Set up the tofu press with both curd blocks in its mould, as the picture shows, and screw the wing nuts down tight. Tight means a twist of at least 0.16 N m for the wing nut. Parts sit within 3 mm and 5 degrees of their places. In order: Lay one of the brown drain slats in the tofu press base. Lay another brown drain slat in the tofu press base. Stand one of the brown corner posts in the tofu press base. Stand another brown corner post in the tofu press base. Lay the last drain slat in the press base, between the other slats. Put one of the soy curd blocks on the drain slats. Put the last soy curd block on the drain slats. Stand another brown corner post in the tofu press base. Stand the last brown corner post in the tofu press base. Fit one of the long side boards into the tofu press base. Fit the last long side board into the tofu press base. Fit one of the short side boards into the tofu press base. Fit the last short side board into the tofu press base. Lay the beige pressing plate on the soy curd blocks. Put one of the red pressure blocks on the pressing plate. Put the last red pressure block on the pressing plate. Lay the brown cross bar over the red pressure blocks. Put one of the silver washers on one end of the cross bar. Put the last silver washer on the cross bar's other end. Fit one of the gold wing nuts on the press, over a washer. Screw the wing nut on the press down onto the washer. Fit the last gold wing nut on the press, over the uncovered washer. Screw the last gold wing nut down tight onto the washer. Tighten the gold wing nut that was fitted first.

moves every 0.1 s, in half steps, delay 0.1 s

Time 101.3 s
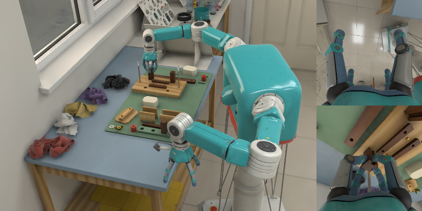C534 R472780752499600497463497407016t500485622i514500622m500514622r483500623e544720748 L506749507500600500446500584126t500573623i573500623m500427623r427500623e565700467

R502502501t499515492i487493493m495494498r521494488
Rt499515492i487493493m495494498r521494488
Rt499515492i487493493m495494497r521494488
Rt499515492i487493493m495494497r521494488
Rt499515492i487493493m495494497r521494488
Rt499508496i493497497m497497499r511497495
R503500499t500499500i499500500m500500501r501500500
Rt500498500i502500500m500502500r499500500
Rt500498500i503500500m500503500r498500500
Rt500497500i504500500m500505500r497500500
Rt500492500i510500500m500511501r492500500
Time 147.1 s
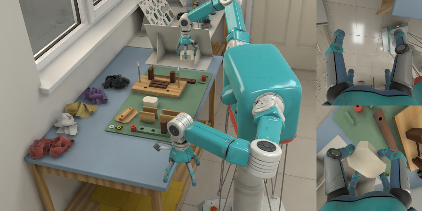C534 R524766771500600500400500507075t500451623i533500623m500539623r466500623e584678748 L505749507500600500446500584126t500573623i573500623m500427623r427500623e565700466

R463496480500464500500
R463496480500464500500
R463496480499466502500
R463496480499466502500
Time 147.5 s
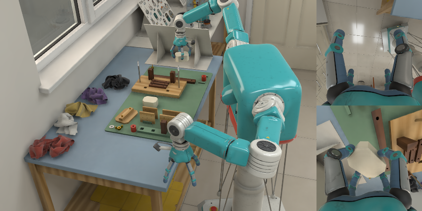C534 R516766766500600500402500480075t500451623i533500623m500539623r466500623e581684751 L505749507500600500446500584126t500573623i573500623m500427623r427500623e565700466

R464498478502464501500
R465498476502464501500
R467496475500464500500i490499498r510499498
R468496477500464500500
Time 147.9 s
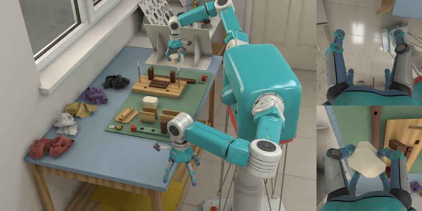C534 R508766761500600500411500454075t500451623i533500623m500539623r466500623e577690754 L505749507500600500446500584126t500573623i573500623m500427623r427500623e565700466

R466496479500464500500
R467496477500464500500
R470494474500466500500
R474494469500466500500
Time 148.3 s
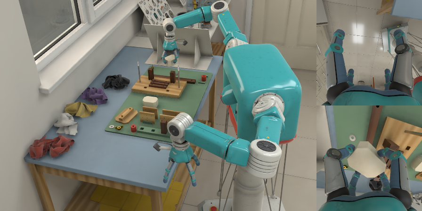C534 R501766756500600500427500432075t500451623i533500623m500539623r466500623e572697755 L505749507500600500446500584126t500573623i573500623m500427623r427500623e565700466

R479494469500466500500
R487494479500478500500
Ri490499498r510499498
Ri490499498r510499498
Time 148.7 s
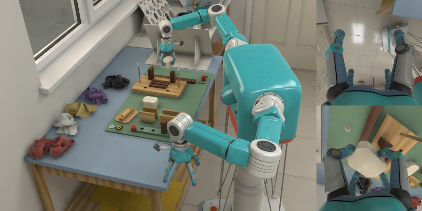C534 R497766752500600500439500421075t500451623i533500623m500539623r466500623e569700755 L505749507500600500446500584126t500573623i573500623m500427623r427500623e565700466

Ri490499498r510499498
R501496498499498502500i490499497r510499497
R496496483500486500500i490499497r510499497
R490496467500472500500i490499497r510499498
R486498461500466500500i490499497r510499498e484508497
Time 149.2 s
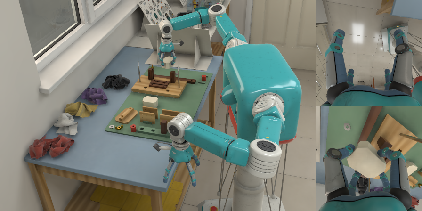C534 R497766749500600500445500417075t500451623i533500623m500539623r466500623e568702755 L505749507500600500446500584126t500573623i573500623m500427623r427500623e565700466

R487498459500466500500i490499497r510499498
R487496459500474500500i491499498r510499498
R488496462500484500500i491499498r510499498
R486498461i491499498r510499498
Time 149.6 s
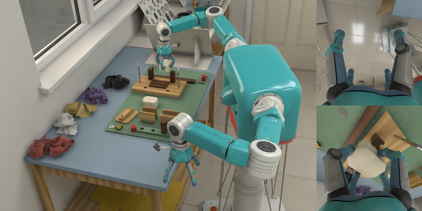C534 R494766741500600500464500407075t500451623i533500623m500539623r466500623e564704755 L505749507500600500446500584126t500573623i573500623m500427623r427500623e565700467

R487502459500498500500i490499497r510499497
R489508465i490498497r510498497
R494516473i490498497r510498497
R498526484i491498498r510498498
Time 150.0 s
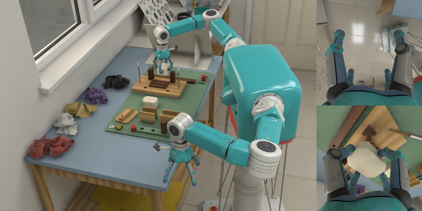C534 R491768733500600500466500406075t500451623i533500623m500539623r466500623e559708754 L505749507500600500446500584126t500573623i573500623m500427623r427500623e565700467

R501530494i491498498r510498498
R501522498i491498498r510498498
R498516499i490498498r510498498
R499514497i490498498r510498498
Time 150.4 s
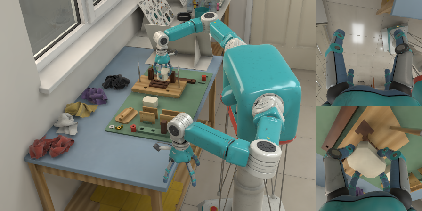C534 R490774731500600500466500406075t500451623i533500623m500539623r466500623e558711754 L505749507500600500446500584126t500573623i573500623m500427623r427500623e565700467

R501516498i490498498r510498498
R502514501i490498497r510498497
R501512503i490498497r510498497
R500508500i490498497r510498497
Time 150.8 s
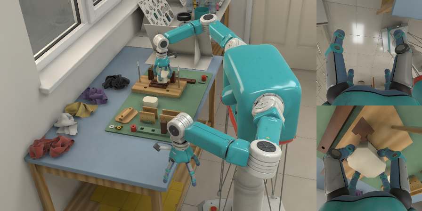C534 R490779731500600500466500406075t500451623i533500623m500539623r466500623e558713754 L505749507500600500446500584126t500573623i573500623m500427623r427500623e565700467

R500506500i491498498r510498498
R502504501i491498498r510498498
R502504501i491498498r510498498
R502502501i490498498r510498498
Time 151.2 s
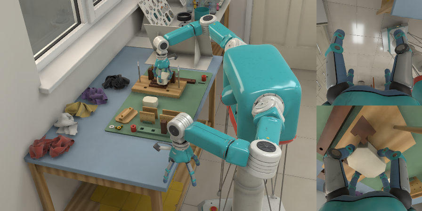C534 R490781731500600500466500406075t500451623i533500623m500539623r466500623e558714754 L505749507500600500446500584126t500573623i573500623m500427623r427500623e565700467

R502500501i490498498r510498498
R502500501i490498497r510498498
Ri490498497r510498498
R500498500i490498497r510498498
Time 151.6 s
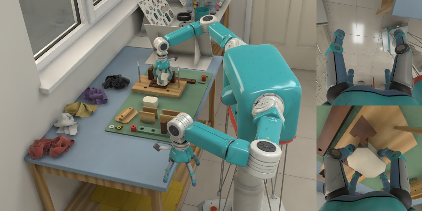C534 R490782731500600500466500406075t500451623i533500623m500539623r466500623e558714754 L505749507500600500446500584126t500573623i573500623m500427623r427500623e565700467

Ri491498497r510498497
Ri491498497r510498497
Ri491498498r510498498
Ri490498498r510498498
Ri490498498r510498498
Ri490498498r510498498
R503496499i490498498r510498498
R505498498i491498498r510498498
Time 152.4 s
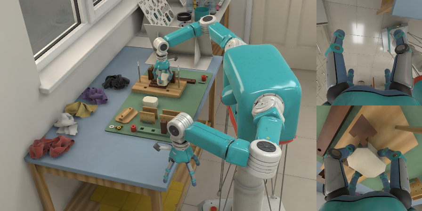C534 R490783731500600500466500406075t500451623i533500623m500539623r466500623e557714754 L505749507500600500446500584126t500573623i573500623m500427623r427500623e565700467

R505500498i490498497r510498497
R503500499i490498497r510498497
R503498499i490498497r510498497
Ri491498498r510498498
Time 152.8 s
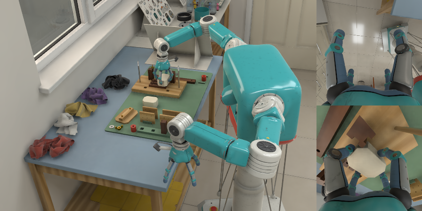C534 R491783731500600500466500406075t500451623i533500623m500539623r466500623e558715754 L505749507500600500446500584126t500573623i573500623m500427623r427500623e565700467

Ri491498498r510498498
Ri491498498r510498498
Ri491498498r510498498
Ri491498498r510498498
Ri491498498r510498498
R500496500i490498498r510498498
Ri490498497r510498497
Ri490498497r510498497
Ri491498497r510498497
R501500498i491498498r510498498
R502502496i491498498r510498498
